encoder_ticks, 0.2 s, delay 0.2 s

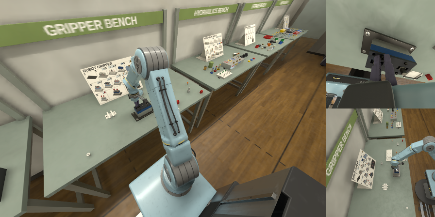R joints 15 36 11 102 -23 51 -44, 569 -68 96, -1 0 -100, 52 -85 0, 8. Torso joints 457. Base. Camera 2 134 664, 54 -42 -73, -62 -78 0
2223,2452,2175,3205,1784,2631,1546,8,457,0,0,2048

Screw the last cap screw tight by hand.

2120,2451,2029,3198,1908,2624,2045,0,457,0,0,2048
